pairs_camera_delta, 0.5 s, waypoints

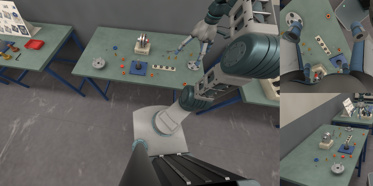R 312 -250 553, 0 42 91, -100 8 -4, 160, tips 0 -93 158, 93 0 158, 0 93 158, -93 0 158. Base. Camera 684, 0 -42 -91

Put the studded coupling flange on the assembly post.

base forward=+5 left=+0 turn_left=+2.6
